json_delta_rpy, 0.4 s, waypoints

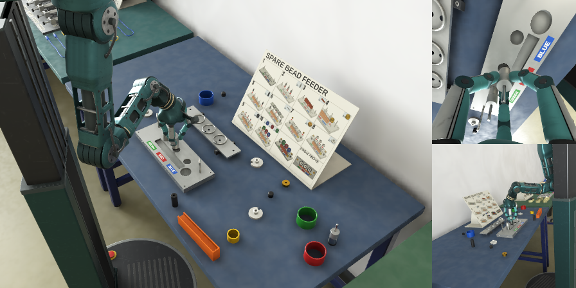R 250 172 77, 0 0 -100, -96 -26 0, 19, tips 0 -17 152, 16 9 152, -15 9 152. Base. Camera 187 -930 1078, 13 72 -69, 98 -20 -1

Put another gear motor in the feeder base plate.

{"arm": {"position": {"x": 1.5, "y": 1.0, "z": -0.9}, "rotation": {"roll": 1.4, "pitch": -1.2, "yaw": 0.0}, "grip": 0.03, "thumb": {"thumb_x": 0.0, "thumb_y": 15.8, "thumb_z": -7.3}, "index": {"index_x": -16.9, "index_y": -11.5, "index_z": -10.0}, "middle": {"middle_x": 17.0, "middle_y": -12.0, "middle_z": -10.5}}}
